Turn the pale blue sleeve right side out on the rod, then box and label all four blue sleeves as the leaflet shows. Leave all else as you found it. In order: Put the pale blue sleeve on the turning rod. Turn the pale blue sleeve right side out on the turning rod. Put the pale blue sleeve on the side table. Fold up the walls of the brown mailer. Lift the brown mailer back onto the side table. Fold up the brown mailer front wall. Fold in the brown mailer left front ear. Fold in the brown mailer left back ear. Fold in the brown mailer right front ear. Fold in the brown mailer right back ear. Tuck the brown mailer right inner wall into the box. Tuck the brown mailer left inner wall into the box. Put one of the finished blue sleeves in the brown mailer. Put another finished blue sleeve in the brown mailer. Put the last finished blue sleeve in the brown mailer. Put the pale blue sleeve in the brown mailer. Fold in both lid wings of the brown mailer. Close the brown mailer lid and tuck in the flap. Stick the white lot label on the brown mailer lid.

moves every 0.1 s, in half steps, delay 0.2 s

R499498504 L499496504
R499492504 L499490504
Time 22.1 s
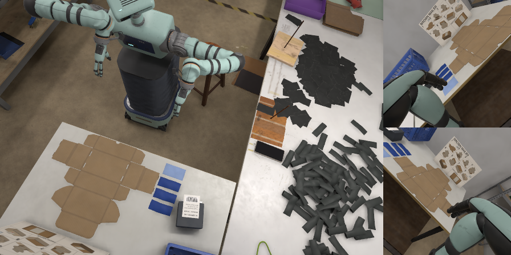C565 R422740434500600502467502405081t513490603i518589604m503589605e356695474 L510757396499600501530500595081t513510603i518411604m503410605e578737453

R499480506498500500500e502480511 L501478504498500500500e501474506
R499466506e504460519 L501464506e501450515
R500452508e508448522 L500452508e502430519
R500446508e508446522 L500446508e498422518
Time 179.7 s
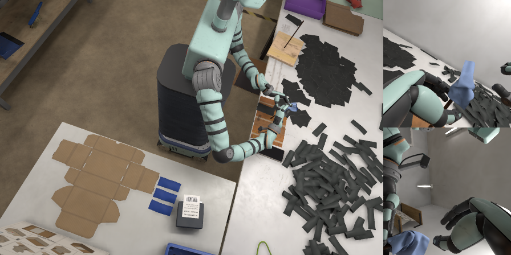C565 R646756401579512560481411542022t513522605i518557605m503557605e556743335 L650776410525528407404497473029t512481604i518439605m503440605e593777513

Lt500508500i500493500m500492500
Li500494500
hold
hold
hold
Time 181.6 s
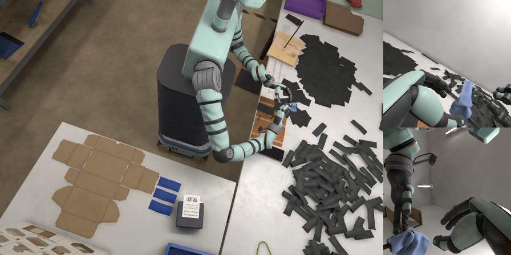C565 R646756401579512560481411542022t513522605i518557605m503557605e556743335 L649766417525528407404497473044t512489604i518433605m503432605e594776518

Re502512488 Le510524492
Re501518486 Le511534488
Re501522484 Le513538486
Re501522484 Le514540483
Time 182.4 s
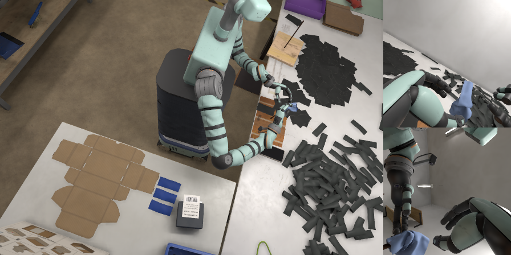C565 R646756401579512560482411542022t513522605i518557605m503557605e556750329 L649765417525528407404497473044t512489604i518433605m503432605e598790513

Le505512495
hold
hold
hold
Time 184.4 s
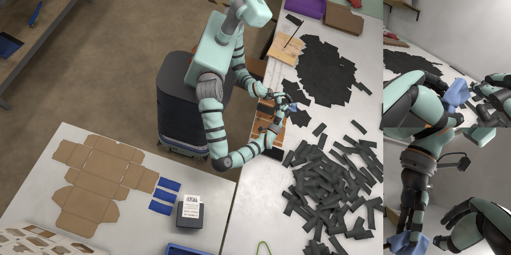C565 R646756401579512560481411542022t513522605i518557605m503557605e556752328 L651767409561540432425503434037t513485604i518435605m503434605e598789485

Lt500498500i500503500m500502500
Lt500495500i500505500m500504500
Li500505500m500504500
Lt500496500i500505500m500504500
Lt500496500i500505500m500504500
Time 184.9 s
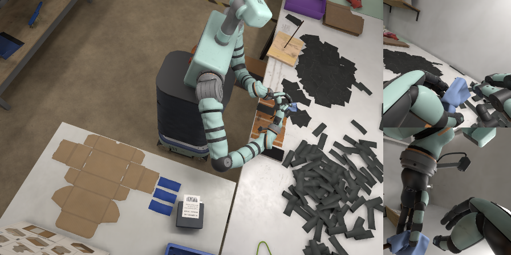C565 R646756401579512560481411542022t513522605i518557605m503557605e556752328 L651767409561540432425503434033t513483604i518438605m504437605e598789485

Lt500496500i500505500m500504500
Lt500496500i500505500m500504500
Lt500496500i500505500m500504500
Lt500496500i500505500m500504500
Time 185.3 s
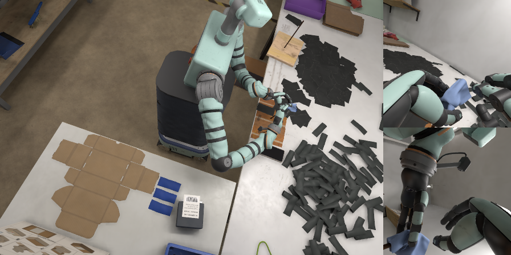C565 R646756401579512560481411542022t513522605i518557605m503557605e556752328 L651767409561540432425503434024t513479604i518444605m504442605e598789485

Lt500496500i500505500m500504500
Lt500495500i500505500m500504500
Lt500495500i500506500m500504500
Lt500495500i500507499m500505500
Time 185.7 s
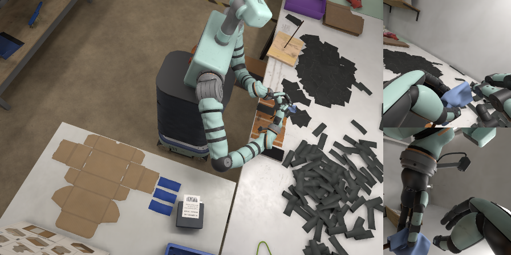C565 R646756401579512560481411542022t513522605i518557605m503557605e556752328 L651767409561540432425503434015t513475605i518449606m504446605e598789485

Lt500495500i500508499m500505500
Lt500495500m500506500
Lt500494500i499503499m500507499
Lt500494500m500508499
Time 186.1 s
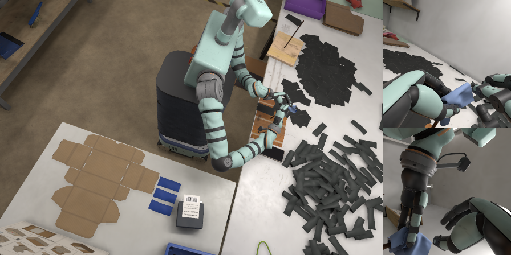C565 R646756401579512560481411542022t513522605i518557605m503557605e556752328 L652767409561540432425503434007t513470605i519452607m504449606e598789485

Lt500492499m500504498
Lt500491499
Lt500492497i499508498m500507497
R499496504 Lt501488495i499511496m500509496
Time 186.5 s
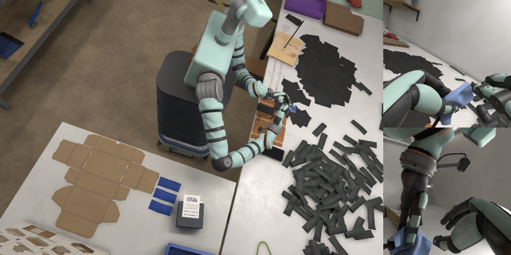C565 R646756401579512560481411542022t513522605i518557605m503557605e556752328 L652767409561540432425503434004t513467606i518451607m503450607e598789485

L495502503t502485495i499514496m501511496
L495510505t501486496e510500508
L493514505t501487496e516500514
L495516505i499513496e512500513
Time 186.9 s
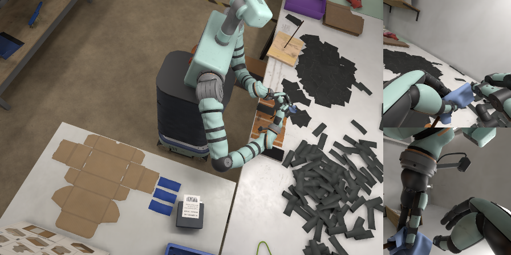C565 R646756401579512560482411542022t513522605i518557605m503557605e556752328 L652767408561539432425503434002t513465605i518451607m503451607e599789486

L494518507t499488496i499513496e510500512
L494520507e509502514
L496520507t497489496
L496520507m499509496
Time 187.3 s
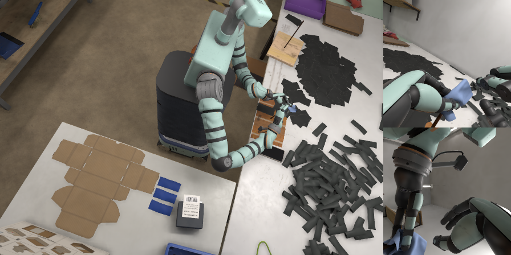C565 R646756401579512560481411542022t513522605i518557605m503557605e556752328 L651770409562539431425503434002t517465606i520451607m504451608e601789488

L494520507502500502500
L494518509
Li498511496
L494508507
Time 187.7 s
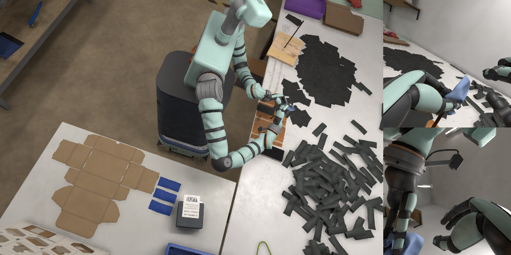C565 R646756401579512560481411542022t513522605i518557605m503557605e556752328 L651772409561539432425503434002t518466606i520451607m503451608e601789489

hold
hold
L499496504500500500500
hold
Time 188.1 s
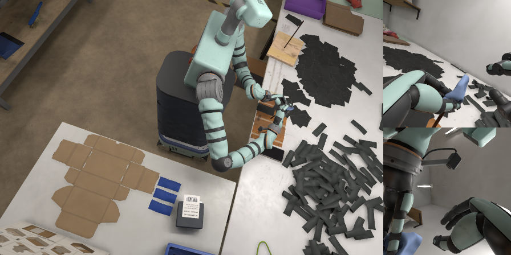C565 R646756401579512560481411542022t513522605i518557605m503557605e556752328 L651774410561540432425503434002t518467606i519453607m503451608e601789490

Li498510497
hold
L500496502
L498498502500500500500
L497498503
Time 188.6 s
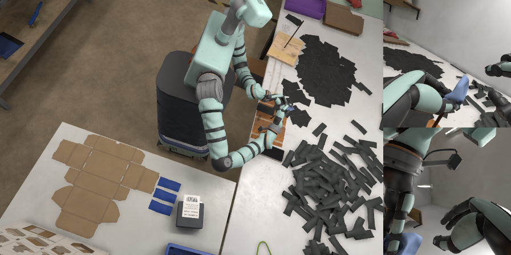C565 R646756401579512560481411542022t513522605i518557605m503557605e556752328 L652773410561539431425503434002t516467606i519453607m502452607e601789490

hold
L498496502
hold
hold
L497498503
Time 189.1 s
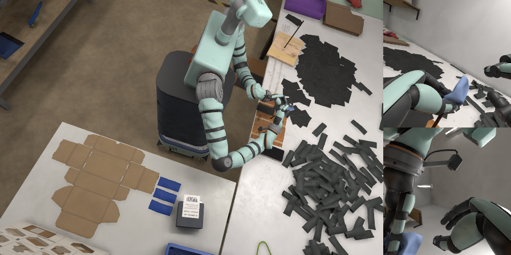C565 R646756401579512560481411542022t513522605i518557605m503557605e556752328 L652773409561539431425503434002t515467606i518453607m503453607e601789489

hold
Lt499489497i499509497m501506497
Lt498495498i499504498m501501498
Lt498503499i499496499m501496498
Lt498507499i499493499m500494499
Lt499507499i500493499m500495499
Li500496500m500496500
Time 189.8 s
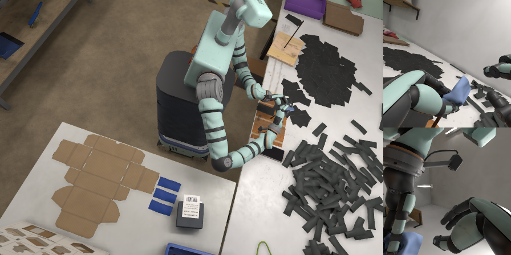C565 R646756401579512560481411542022t513522605i518557605m503557605e556752328 L652773409561539431425503434005t513469605i518452606m503451606e601789489

Li500499500m500499500
hold
Lt500504500i500496500m500496500
Lt500507500i500493500m500493500
hold
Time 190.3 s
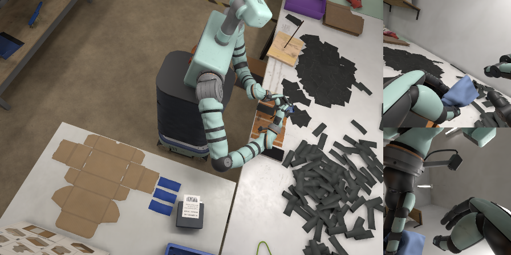C565 R646756401579512560481411542022t513522605i518557605m503557605e556752328 L652773409561540432425503434016t513475605i518447605m503446605e601789489

hold
hold
hold
Lt500504500i500496500m500496500
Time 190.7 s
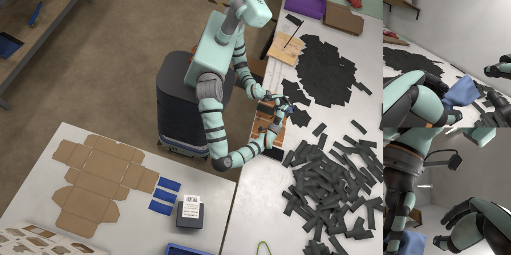C565 R646756401579512560481411542022t513522605i518557605m503557605e556752328 L652773409561540432425503434029t513481605i518440605m503440605e601789489

Lt500508500i500493500m500493500
hold
Li500496500
hold
hold
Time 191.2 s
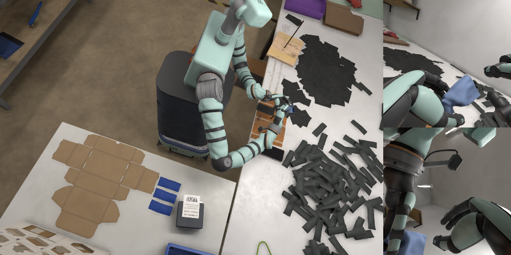C565 R646756401579512560481411542022t513522605i518557605m503557605e556752328 L652773409561540432425503434044t513489605i518433606m503433605e601789489

L494496507
L484490519
L476482526
L479474522
L486466516e501498494
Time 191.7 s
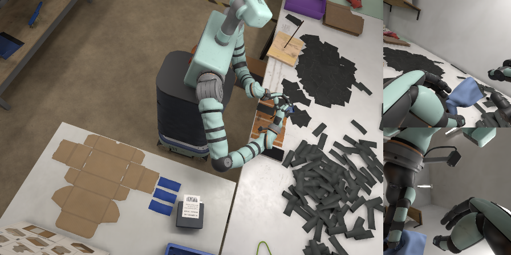C565 R646756401579512560481411542022t513522605i518557605m503557605e556752328 L649771413561540431424503435044t513489605i518432606m503433605e599790491

L494458509e515490485
L497462503e518488483
L498480502500500502500e510492490
hold
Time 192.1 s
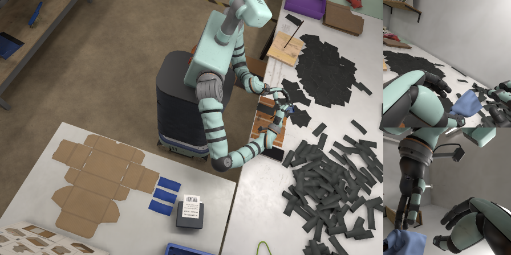C565 R646756401579512560481411542022t513522605i518557605m503557605e556752328 L647764414561540431425503434044t513489605i518432606m503433605e600790490

hold
hold
L509504494500510500500t500499500i500501500m500501500
L522510484500518502500t500497500i500503500m500503500
L523512480500514502500t500495500i500502500m500501500
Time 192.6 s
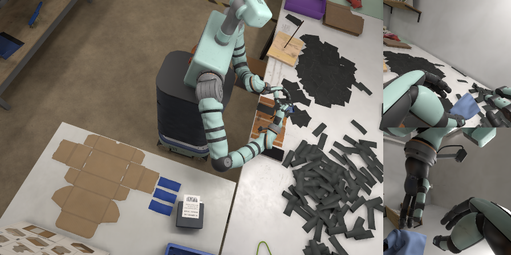C565 R646756401579512560481411542022t513522605i518557605m503557605e556752328 L647763414560540431424502435044t513489605i518432606m503433605e602789490

L516512481t500491499i500505499m500502499
L508506490t500499500i500502500m500501500
Lm500501500
Li500499500
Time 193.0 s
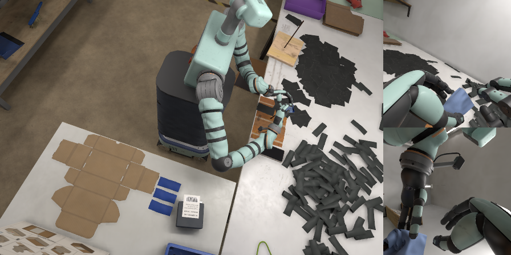C565 R646756401579512560482411542022t513522605i518557605m503557605e556752328 L652767409554541426419502441034t513483604i518437605m503435605e606787490

Lt500498500i500503500m500503500
Lt500495500i500505500m500505500
Li500505500m500505500
Lt500496500i500505500m500505500
